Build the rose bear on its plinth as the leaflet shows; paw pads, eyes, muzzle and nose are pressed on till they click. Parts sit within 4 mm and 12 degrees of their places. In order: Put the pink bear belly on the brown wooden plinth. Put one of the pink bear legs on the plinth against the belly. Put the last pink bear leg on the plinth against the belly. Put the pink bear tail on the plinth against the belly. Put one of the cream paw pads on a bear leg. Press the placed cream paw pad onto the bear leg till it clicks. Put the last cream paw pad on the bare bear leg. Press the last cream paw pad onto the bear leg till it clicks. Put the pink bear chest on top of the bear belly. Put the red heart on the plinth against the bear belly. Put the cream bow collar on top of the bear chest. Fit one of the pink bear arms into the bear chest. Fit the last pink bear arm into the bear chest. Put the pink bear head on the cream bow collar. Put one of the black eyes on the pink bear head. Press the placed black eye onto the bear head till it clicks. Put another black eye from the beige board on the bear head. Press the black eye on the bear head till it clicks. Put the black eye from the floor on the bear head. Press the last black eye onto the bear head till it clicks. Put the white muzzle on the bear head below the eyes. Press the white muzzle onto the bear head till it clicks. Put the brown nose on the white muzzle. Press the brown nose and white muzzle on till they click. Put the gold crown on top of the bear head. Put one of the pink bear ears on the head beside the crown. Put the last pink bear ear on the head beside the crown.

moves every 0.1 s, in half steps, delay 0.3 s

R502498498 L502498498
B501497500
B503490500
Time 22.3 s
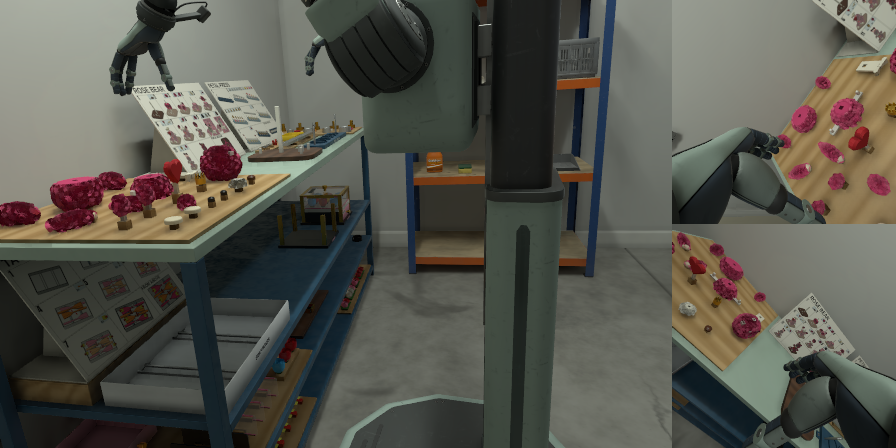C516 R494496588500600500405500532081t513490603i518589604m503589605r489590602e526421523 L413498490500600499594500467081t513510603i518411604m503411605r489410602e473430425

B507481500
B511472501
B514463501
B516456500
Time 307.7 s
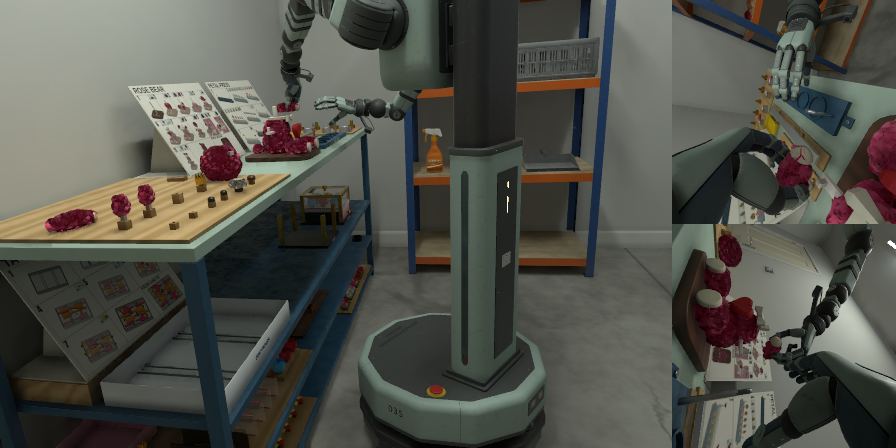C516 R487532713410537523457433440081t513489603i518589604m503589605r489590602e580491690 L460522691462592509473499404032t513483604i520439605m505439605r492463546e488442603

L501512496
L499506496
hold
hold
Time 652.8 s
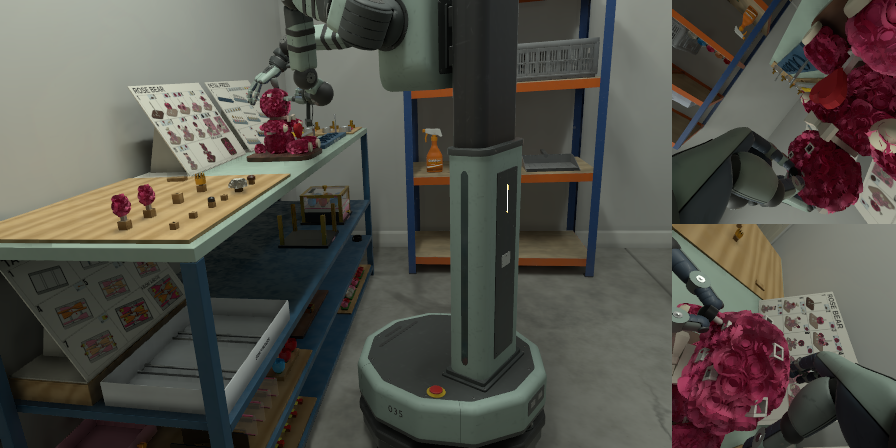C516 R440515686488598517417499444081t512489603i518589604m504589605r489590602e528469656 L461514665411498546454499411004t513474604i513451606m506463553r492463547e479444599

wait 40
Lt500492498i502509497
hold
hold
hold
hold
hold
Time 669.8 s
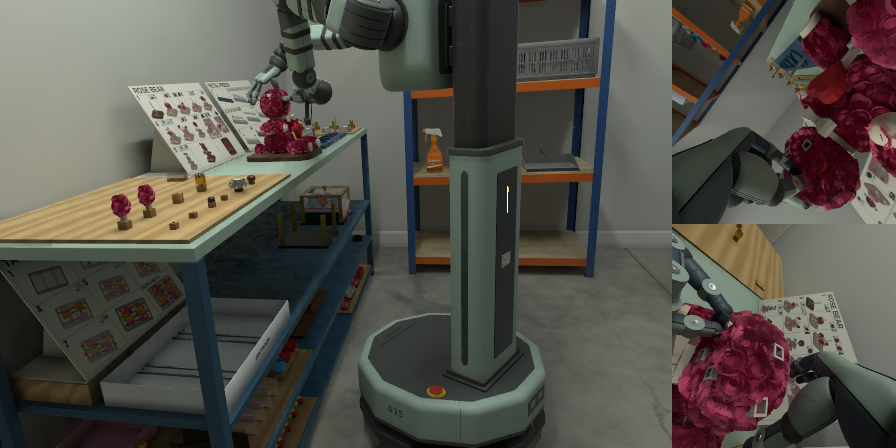C516 R440515686488598517417499444081t512489603i518589604m504589605r489590602e528469656 L459513666410499543457499410004t514474604i513451605m506463553r492463547e475446595

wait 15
Lt499492498
hold
hold
hold
hold
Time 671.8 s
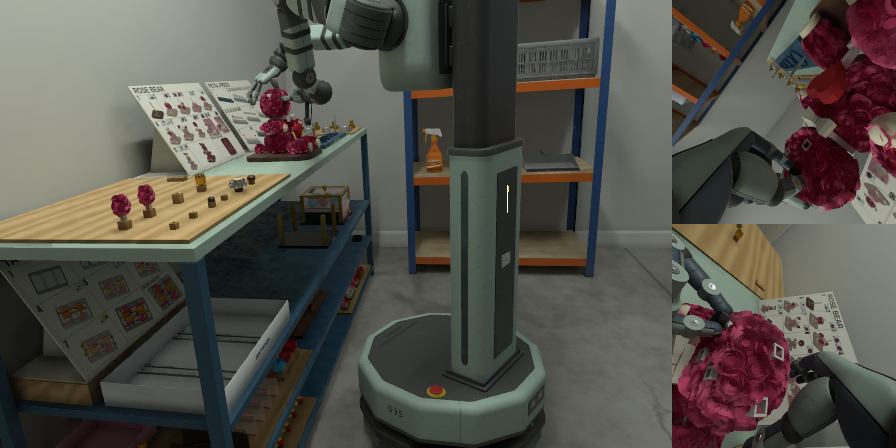C516 R440515686488598517417499444081t512489603i518589604m504589605r489590602e528469656 L459513666410499543457499410004t514474604i513451605m506463553r492463547e475446596

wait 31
Lt499493498
L500500498t500497499i501504499
Lt501500500i500499500
Lt500501500
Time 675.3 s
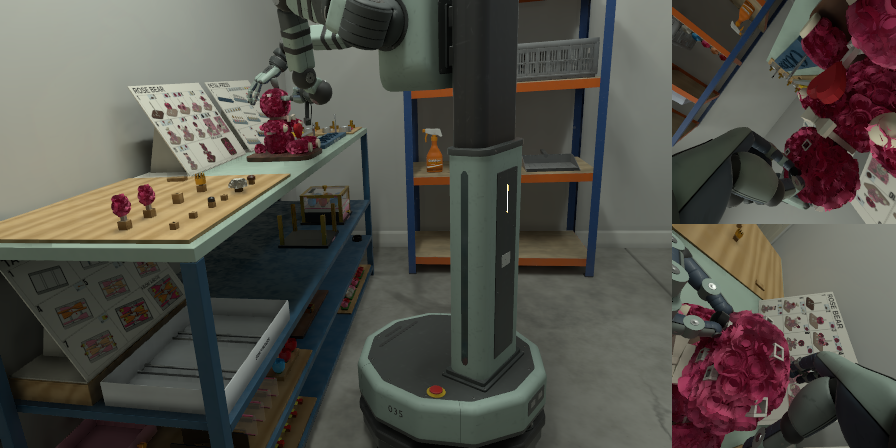C516 R440515686488598517417499444081t512489603i518589604m504589605r489590602e528469656 L459513666410499543457499410004t513474604i513451605m506463553r492463547e475446596

L500498498
Lt500502500i500500499
Lt500502500i499499500
Lt500502500
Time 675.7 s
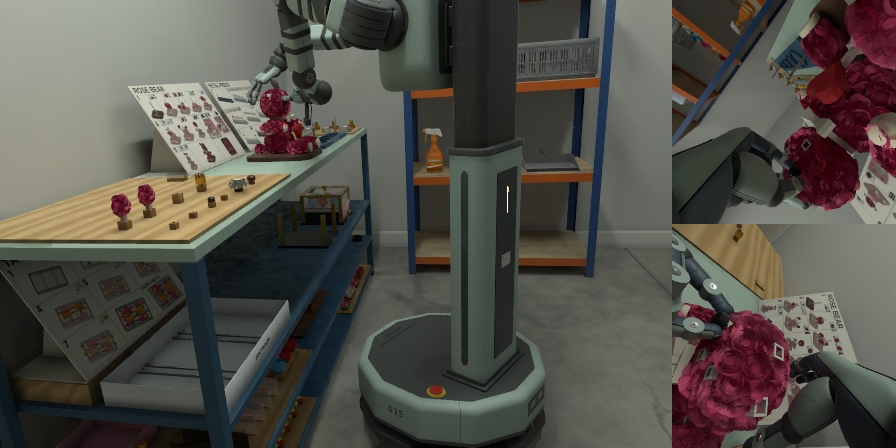C516 R440515686488598517417499444081t512489603i518589604m504589605r489590602e528469656 L459513666410499543457499410006t513474604i513449606m506463553r492463547e475446596

Lt501502500i500499500
hold
Lt500501500
hold
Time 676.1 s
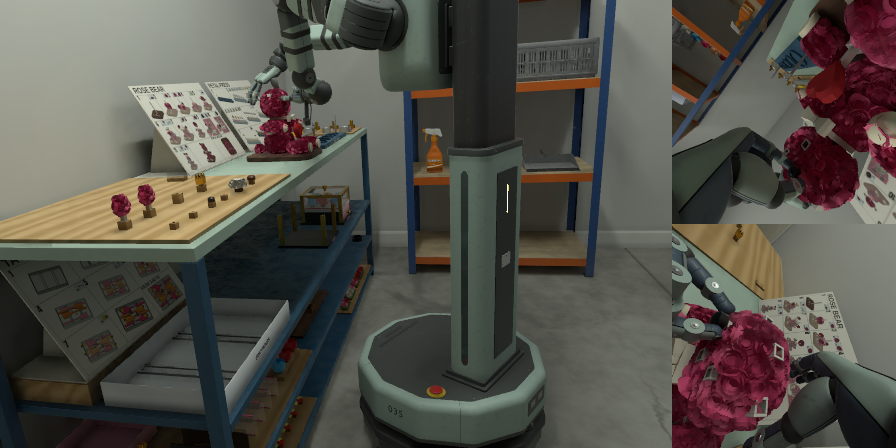C516 R440515686488598517417499444081t512489603i518589604m504589605r489590602e528469656 L459513665410499543457499410008t513476604i513448606m506463553r492463547e475446596

L503500497
L507500496t500499500
L509498496t500498500
hold
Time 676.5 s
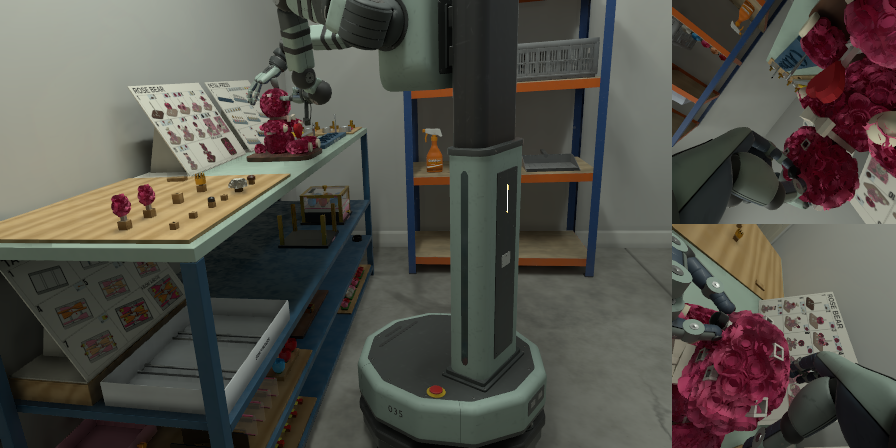C516 R440515686488598517417499444081t512489603i518589604m504589605r489590602e528469656 L459513665410499543457499410010t514477604i513448605m506463553r492463547e475445596

Li500499500m500500502r500501504
Lt499499500m500501506r500503505
Lm500501505r500501505
Lm500502504r500501504
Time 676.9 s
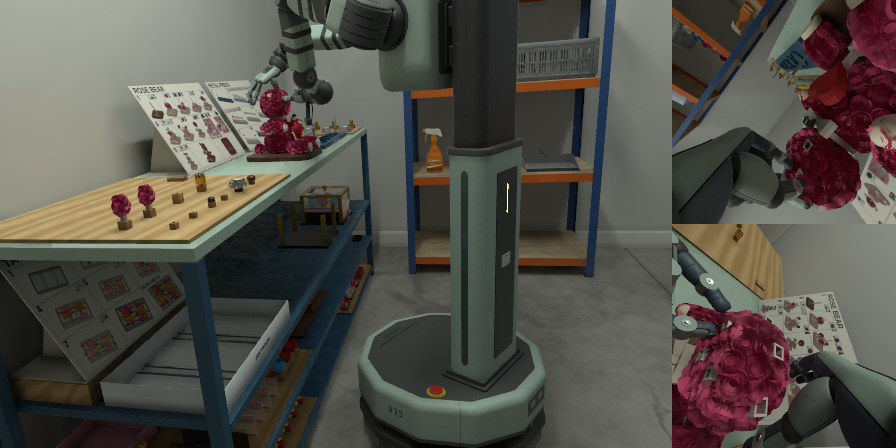C516 R440515686488598517417499444081t512489603i518589604m504589605r489590602e528469656 L460513665410499543457499410008t514476604i513448605m506463553r492463547e475445596

Lm500500505r500501504
Lr500501503
hold
Lr500500501
